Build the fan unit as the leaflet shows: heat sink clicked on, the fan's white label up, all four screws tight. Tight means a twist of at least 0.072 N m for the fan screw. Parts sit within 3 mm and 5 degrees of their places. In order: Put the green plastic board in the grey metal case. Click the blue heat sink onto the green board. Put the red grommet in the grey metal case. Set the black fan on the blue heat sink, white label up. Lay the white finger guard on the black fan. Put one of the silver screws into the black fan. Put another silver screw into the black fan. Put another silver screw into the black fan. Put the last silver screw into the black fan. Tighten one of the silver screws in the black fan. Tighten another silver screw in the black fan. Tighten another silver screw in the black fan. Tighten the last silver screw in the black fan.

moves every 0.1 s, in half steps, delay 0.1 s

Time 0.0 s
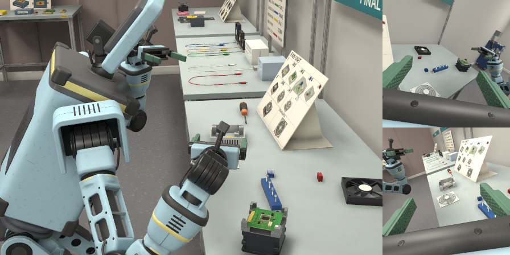C523 R516624530520507598598504479110e455679469 L483605658569508428429486431110e435676706

hold
R500496500 L500496500e490494508
R500484500e496482494 L498484500e474478520
R498468500e494464492 L498468500e462460526
R498456500500500498500e494452492 L498456500500500498500e460448524
R498446500e498446490 L498446500e466438526
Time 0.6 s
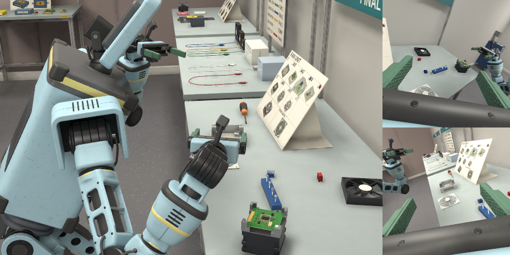C523 R516619530520507598598504479110e455675468 L482600658569508428429486431110e431672709

R500444500e500446490 L498444498e472434524
R500452500e498450494 L498452498e476442514
R500456498e494454498 L498456500500500498500e476450506
R498456498500500498500e494454498 L498456500e478450506
R498458500e494456500 L498458500e478452504
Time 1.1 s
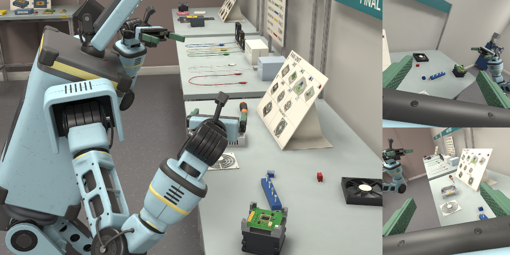C523 R516605530521506598598503479110e454661466 L482586658569507428429487431110e423655714

R500462500e492456500 L500462500e478454500
R500460500e492454500 L500460500e476452500
R500458500e492452498 L500458500e474448502
R500462500e490452498 L500460500e470448502
R502468500500500502500e486454498 L502468502e466450500
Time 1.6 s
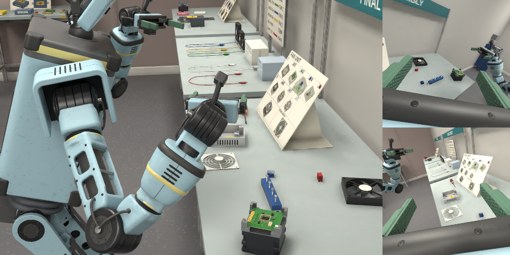C523 R515594530520506598598502479110e453648466 L482574658569506428429487431110e417642715

R504480500e482458500 L504480502500500502500e460460494
R504498502500500504500e484474498 L506498502500500504500e466474498
R504506502 L506506502e480488504
hold
hold
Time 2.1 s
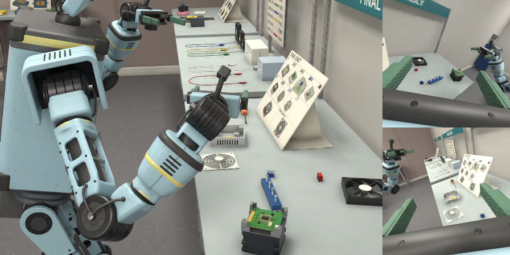C523 R516592530520506598598505480110e449640466 L483573658568508428429485431110e409633715

hold
hold
B501502499
B502505498
B504510495
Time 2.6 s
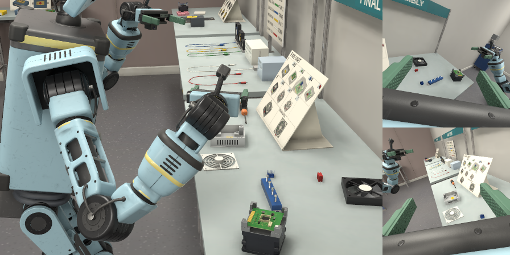C523 R516591530520506598598505479110e449640466 L483572658568508428429486431110e409633716

B506516493
B508521491
B510525489
B511528487
B512531486
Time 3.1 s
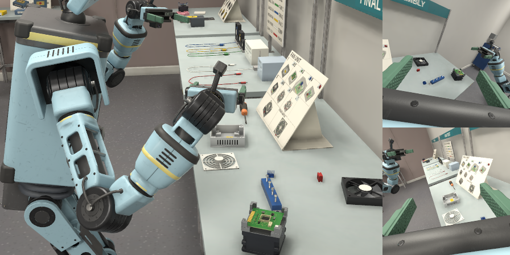C523 R516591538524506597597504476110e447640474 L487572667566508425427486434110e414633725

B514533485
B515535484
B515536483
R500500500 B515537483
B514537483
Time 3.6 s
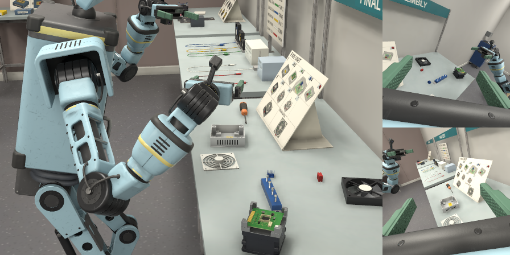C523 R516591551529506595595504470110e444640491 L495572682561508422423486438110e425633743

B514536484
B514534484
B513531485
B512528487
B510525489
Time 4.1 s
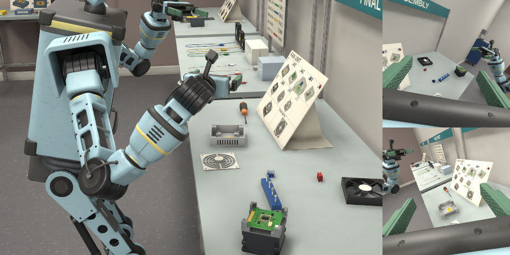C523 R517591564535506593593504465110e441640509 L504572696557508418419486443110e438633762

B508521491
B506517492
B505512494
B503507497
hold
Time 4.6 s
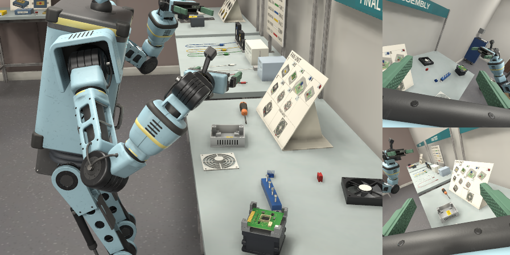C523 R518591570538506592592504462110e440640519 L508572703554508416417486445110e446633771

hold
hold
hold
hold
hold
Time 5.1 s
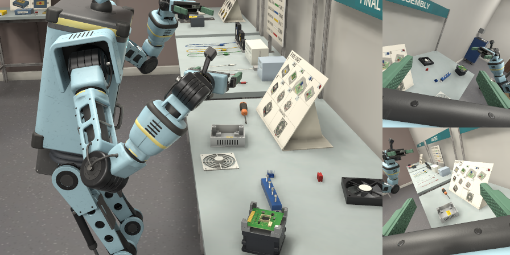C523 R518591570538506592592504462110e440640519 L508572702554508416418486445110e446633772

R504506497498502502500
R509516494496506509500e497496496
R518530490491510516500e497494494
R525544483486516523500e497492493
R532556475483522530500e494488491
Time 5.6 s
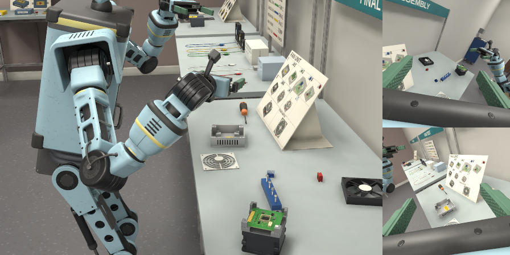C523 R521596569542514590590510457110e440639519 L508572703554508416418486445110e446633772

R538568464481528536500e493486487
R538576452477534541500e493482485
R537584440476542543500e491482483
R535580428473548542500e491478483
R531580417473552542500e491478483
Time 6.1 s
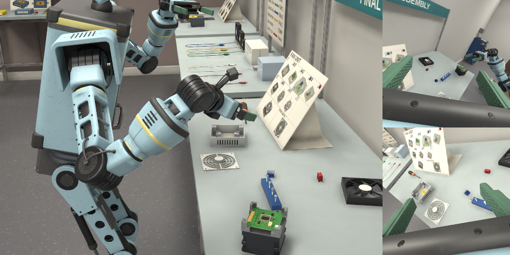C523 R530615556556548568564528428110e438635515 L508572703554508416418486445110e446633772

R524574406475556538500e491476483
R517568399476558533500e491476483
R510556396475560527500e491476483
R504544395474560523500e493476485
R499530402477556517500e495478487
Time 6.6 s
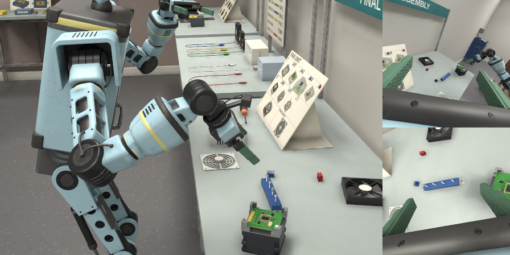C523 R535634530560577521509520402110e436629511 L508572703554508416418486445110e446633772

R495520411480550510500e494480489
R493514424481542508500e494484491
R494504436485536505500
R493502453488528502500
R494500469490518500500
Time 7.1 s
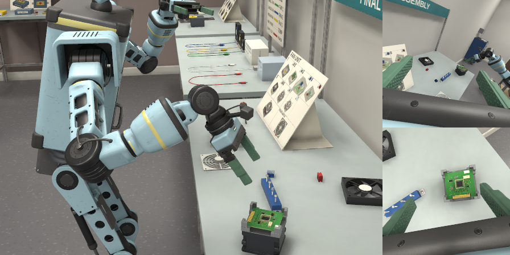C523 R534638509554583484468503405110e435624508 L508572703554508416418486445110e446633772

R497500486
R499500496498502500500
hold
hold
hold
R509520496500500500494
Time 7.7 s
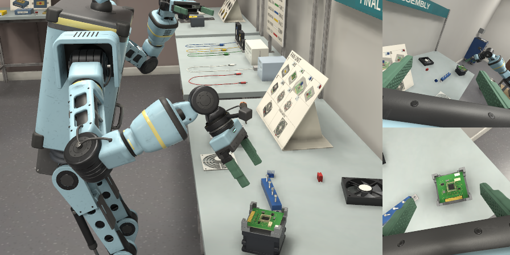C523 R533638506553582478462500407110e434624508 L508572703554508416418486445110e446633772

R518542490
R524562485502500500500
R527568482
R529572482
R528570484
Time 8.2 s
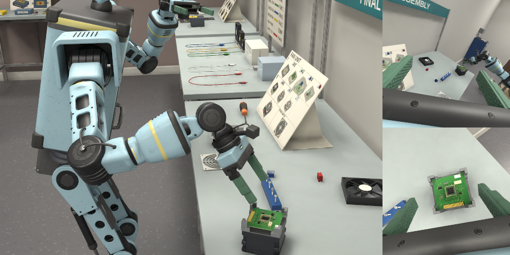C523 R538650503553582479462500407104e435627510 L508572703554508416418486445110e446633772

R518562488
R509552494
R504540497
R502534500
R500518500
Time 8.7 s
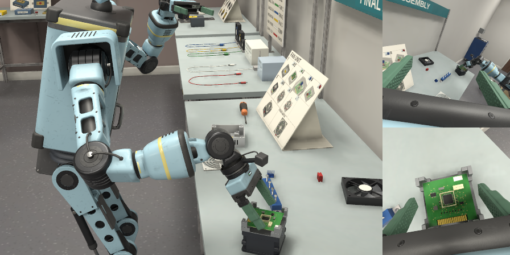C523 R542665500553582479462500407104e437632513 L508572703554508416418486445110e446633772

R500506500
hold
hold
R500500500500500500460
R500500500500500500460
R500500500500500500460
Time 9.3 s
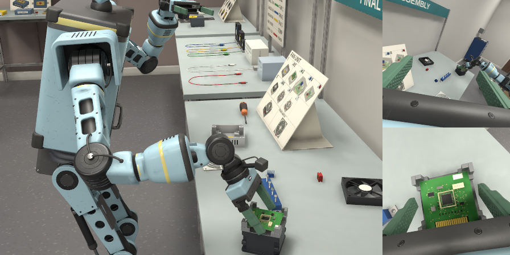C523 R543668500553582479462500407098e437633514 L508572703554508416418486445110e446633772

R500500500500500500460
R500500500500500500490
R500500500500500500490
R500500500500500500490
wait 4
R500476500
R499452506
R497442535500498500500
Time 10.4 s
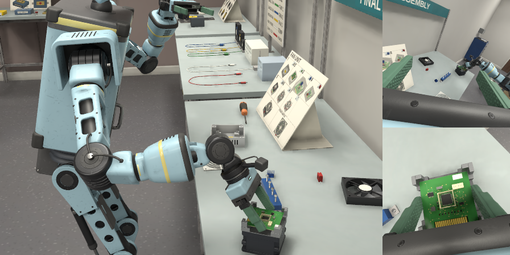C523 R543666500553582479462500407083e437632513 L508572703554508416418486445110e446633772

R493448569500496500500
R491466600500494500500e510512508
R489484620500494500500e516524517
R488498629500494502500e523530524
R490498628500492500500
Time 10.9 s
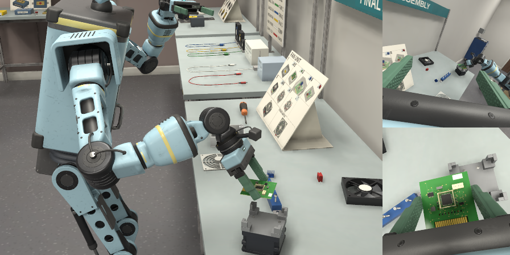C523 R540655521554582480466500406083e439633514 L508572703554508416418486445110e446633772

R489502631502492500500
R488500629502494500500
R490500628502494500500e552518535
R490500628500492500500e561492521
R488502629500492502500e571478517
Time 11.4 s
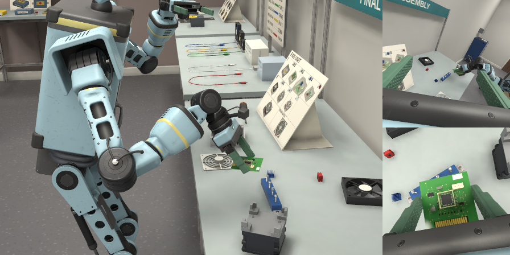C523 R537655556555582484471501404083e450640523 L508572703554508416418486445110e446633772

R488504629502492502500e576476526
R488506629502492502500e581478537
R488506629500492500500e587478548
R488506629500492500500e589474560
R488508629502492502500e589470568
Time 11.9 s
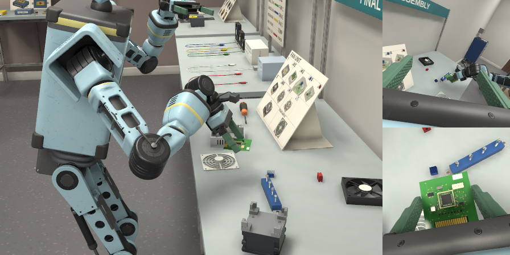C523 R534656591557582487478500402083e471634532 L508572703554508416418486445110e446633772

R488508629502492502500e584462577
R486512629500492502500e582456588
R488510629500492500500e578448595
R486516627500492502500e569446603
R486514629500492502500e560438611
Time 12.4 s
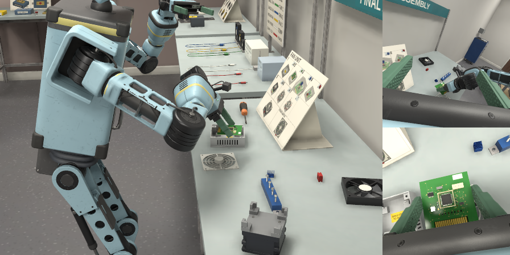C523 R531658626557582491485500401083e493624554 L508572703554508416418486445110e446633772

R488514627502494502500e547438617
R489520620502494500500e531448616
R488528608500494500500e512474606
R494534573500494500500
R496540533
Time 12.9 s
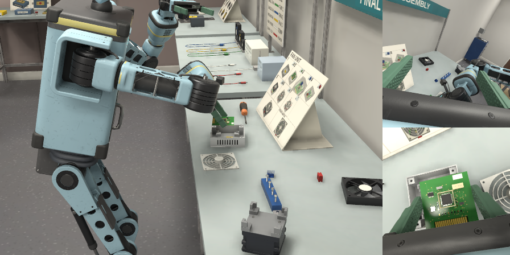C523 R528663658558582494490500400083e504610585 L508572703554508416418486445110e446633772

R499528506
R500510500
hold
hold
R515512501
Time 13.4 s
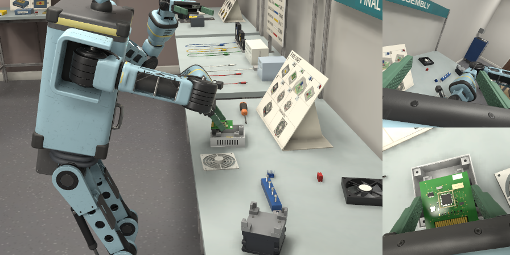C523 R528669663558582496492500400083e503613589 L508572702554508416418486445110e446633772

R527524501500500502500
R525534503
R519536502
R509536502
R502530502
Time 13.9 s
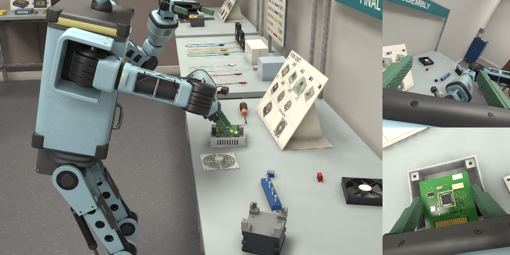C523 R533676663557582495492500400083e502616590 L508572703554508416418486445110e446633772

R500518500
hold
R500500498
hold
R500502500
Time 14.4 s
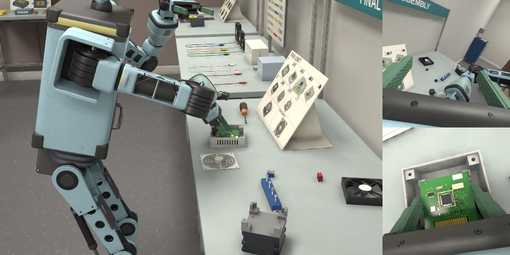C523 R533680663557582496492500400083e501618590 L508572703554508416418486445110e446633772

R502506500502502498500
R500510500
R500510498
R500510500
hold
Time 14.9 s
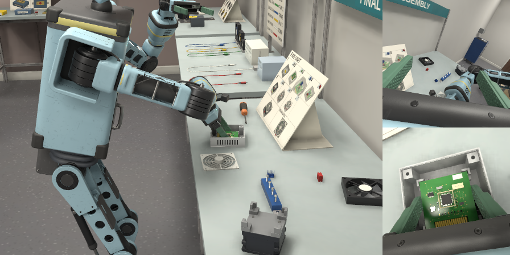C523 R533682663558582496491501400083e501619590 L508572703554508416418486445110e446633772

hold
hold
hold
R500500500500500500510
R500500500500500500505
hold
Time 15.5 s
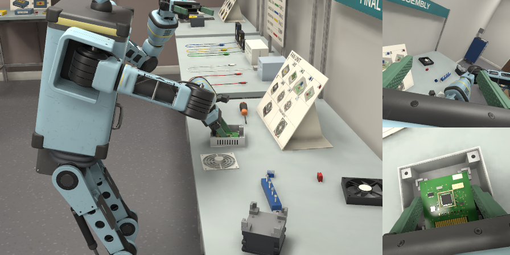C523 R533682663558582495491501400090e501619591 L508572703554508416418486445110e446633772

hold
hold
hold
R500482500
R500462498
R500446500
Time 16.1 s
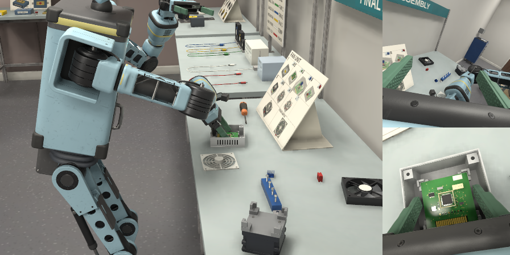C523 R533680663558581496491501400088e501619590 L508572703554508416418486445110e446633772

R500442500
R500450500e511468496
R500462500
R500480500
hold
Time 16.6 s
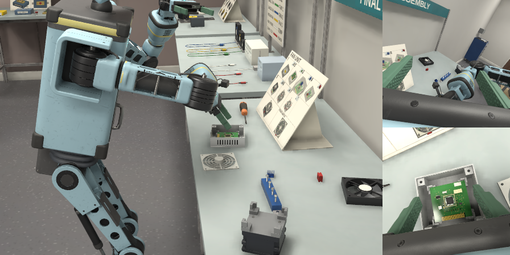C523 R533667663558582496491501400088e503612589 L508572703554508416418486445110e446633772

hold
B500499501
B502495507
B505488518
R502500498 B509481531
B513475542
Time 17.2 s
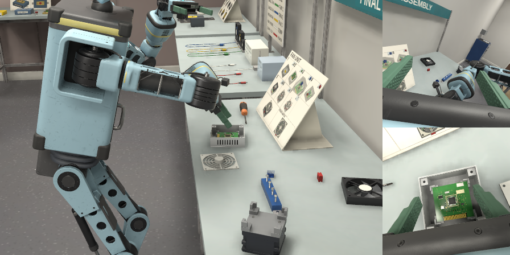C523 R534667665558581497495501400088e506611589 L507572703557508418420486442110e444633771

B515471548
B516469550
B515470548
B513474542
B510480533
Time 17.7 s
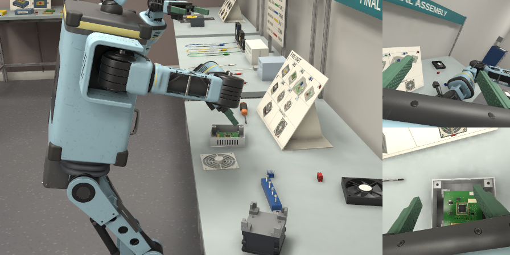C523 R538667670557582508512501401088e523611592 L506572704571508430431486429110e431633760

B506488521
hold
hold
hold
hold
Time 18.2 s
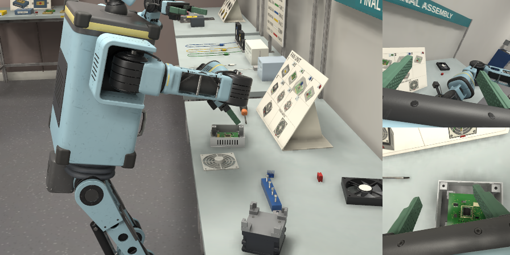C523 R539667673557582511517501402088e530611594 L505572705574508433435486426110e427633755

hold
R506496472500504500460
R512492443500506502460
R523488409500510502460
R526488386500514502500
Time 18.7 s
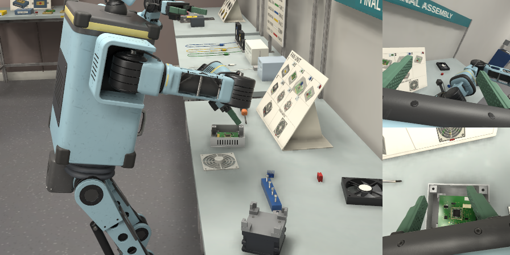C523 R541666665557582509514501401061e532611588 L505572705574508433435486426110e427633755

R529490372500516502500
R530496368498516504500e508486384
R530502366498518504500e501484382
R530508368498518502500e489486381
R530514368500516502500e479490380
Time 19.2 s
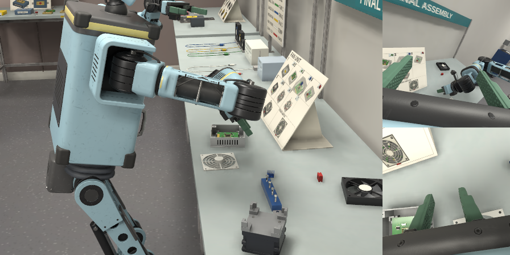C523 R549664630555583500499501400042e535608558 L505572704574508433435486426110e427633755

R530516370500516504500e469488381
R527524374498516504500e462492391
R526522384500514502500e457488403
R519524409500512502500e463492427
R512516439500508502500
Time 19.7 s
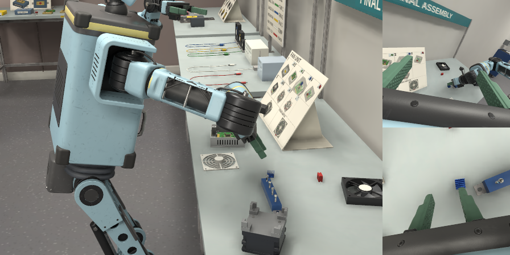C523 R557670596553585493485501401042e526605527 L505572704574508433435486426110e427633755

R506508468
hold
hold
hold
hold
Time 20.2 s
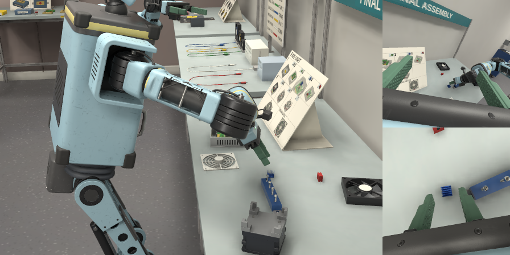C523 R558671591552585491483500401042e523605521 L505572704574508433435486426110e427633755

hold
R510512499500504500500
R518526499500508500500
R520538499500508500500
R518540499
R512536499500502500500
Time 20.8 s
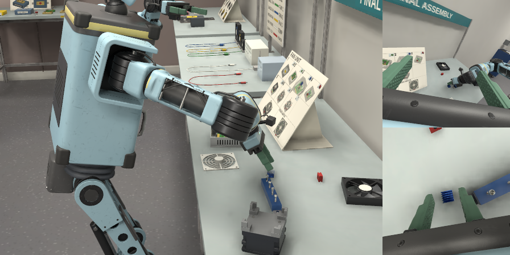C523 R561677590552585489478500402042e523607523 L505572704574508433435486426110e427633755

R504528500
R500516500
hold
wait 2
R500502500
R500506500
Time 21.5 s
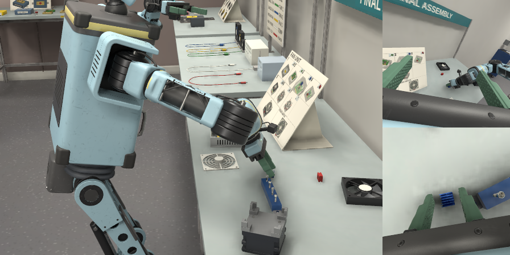C523 R562682590552585489478500402042e523610524 L505572704574508433435486426110e427633755

hold
hold
hold
R500500500498500500460
R500500500498500500460
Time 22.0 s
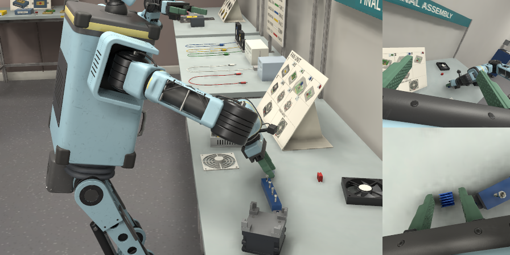C523 R562683590551585489478500402042e523610525 L505572704574508433435486426110e427633755

R500500500500500500467
hold
hold
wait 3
R498476502500498500500
R495454512500492500500e504474494
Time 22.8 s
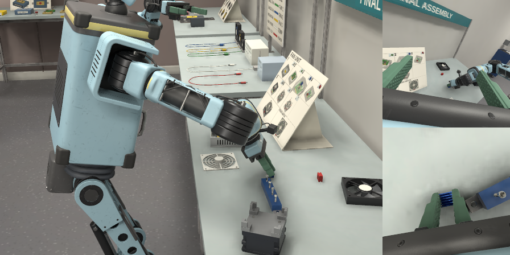C523 R562683590551585488478500402021e523610525 L505572704574508433435486426110e427633755

R485446539500472500500
R475452568500452500500
R468460586500440500500
R465468590500438500500e517482521
R463474590500436500500e518482525
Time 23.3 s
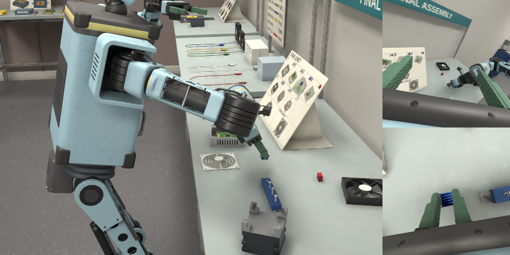C523 R557671603553585505509500400021e526605526 L505572704574508433435486426110e427633755

R461476589500436500500e516484527
R459482589500436500500e518486531
R460484587500436500500e518486533
R460490587500436502500e519488537
R460488587502436500500e519484543
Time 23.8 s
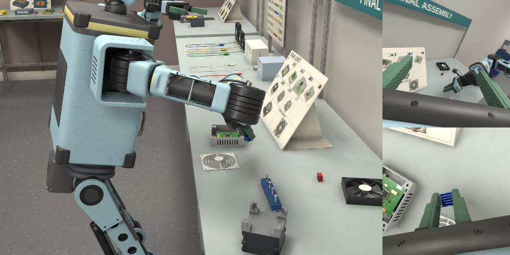C523 R546665627541585533564499423021e531601534 L505572704574508433435486426110e427633755

R458492587502436500500e520484550
R458498585500436500500e520484558
R458506583500438500500e517486563
R460514575500442500500
R472528550500460500500
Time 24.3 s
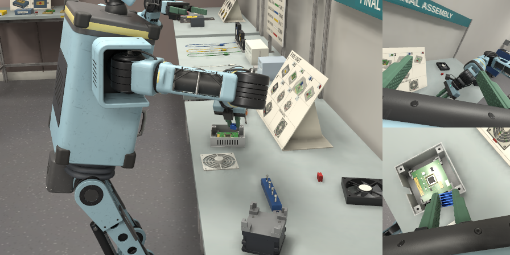C523 R535664651516585550596499472021e536597549 L505571704574508433435486426110e427633755

R488536523502480500500
R496526506
hold
hold
hold
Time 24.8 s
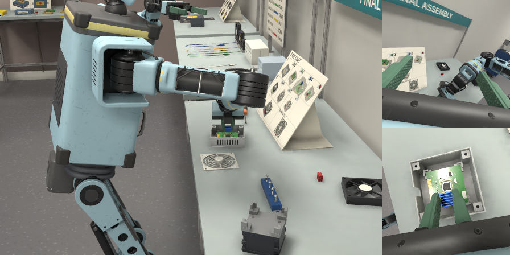C523 R531670658506585553600499492021e537599556 L505572704574508433435486426110e427633755

R503512512
R504524526
R504532532498502500500
R504530532
R503526520500502500500
